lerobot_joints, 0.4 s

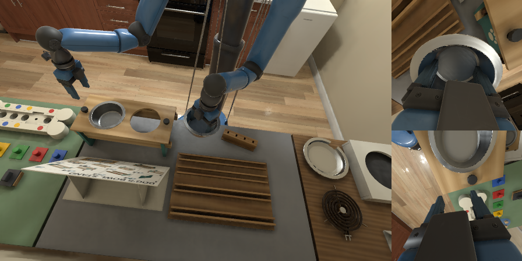R joints 24 31 81 2 -109 -126, 576 -430 229, 6 0 -100, 97 22 6, 64. L joints -16 7 111 3 -111 -6, 466 92 194, 10 -7 -99, -40 -92 3, 85. Torso joints 845. Base. Camera 867 209 833, -49 -16 -86, -44 90 8
{"right_j1.pos": 24.0, "right_j2.pos": 31.3, "right_j3.pos": 80.6, "right_j4.pos": 1.6, "right_j5.pos": -108.9, "right_j6.pos": -126.4, "right_grip.pos": 68, "left_j1.pos": -16.5, "left_j2.pos": 6.7, "left_j3.pos": 110.7, "left_j4.pos": 2.6, "left_j5.pos": -110.6, "left_j6.pos": -6.1, "left_grip.pos": 90, "t1.pos": 844.5, "forward.pos": 0.0, "left.pos": 0.0, "turn_left.pos": 0.0}

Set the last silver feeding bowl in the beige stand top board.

{"right_j1.pos": 24.0, "right_j2.pos": 31.3, "right_j3.pos": 80.6, "right_j4.pos": 1.7, "right_j5.pos": -108.9, "right_j6.pos": -126.4, "right_grip.pos": 68, "left_j1.pos": -26.6, "left_j2.pos": 18.4, "left_j3.pos": 99.1, "left_j4.pos": 1.2, "left_j5.pos": -110.7, "left_j6.pos": -1.9, "left_grip.pos": 100, "t1.pos": 844.6, "forward.pos": 0.1, "left.pos": 0.2, "turn_left.pos": 0.0}
